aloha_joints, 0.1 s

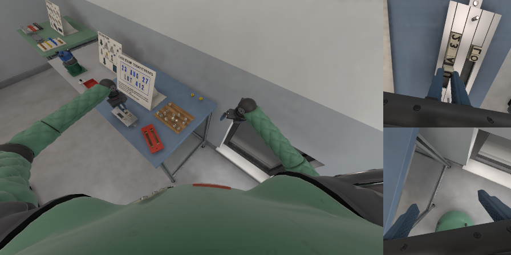R joints 0 39 -14 126 35 -92 44, 583 -309 107, 28 8 -96, -18 -98 -13, 110. L joints 42 50 -54 88 62 -84 73, 788 430 67, 0 -1 -100, -70 72 0, 15. Torso joints 914. Base. Camera 130 -5 798, 52 -5 -85, -10 -99 0
[0.730, 0.881, -0.941, 1.528, 1.079, -1.471, 1.274, 0.14, -0.006, 0.675, -0.252, 2.193, 0.603, -1.613, 0.766, 1.00, 0.914, 0.000, 0.000, 0.000]

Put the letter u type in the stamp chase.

[0.726, 0.877, -0.946, 1.515, 1.070, -1.463, 1.260, 0.08, -0.006, 0.675, -0.252, 2.193, 0.603, -1.613, 0.766, 1.00, 0.914, 0.000, 0.000, 0.001]
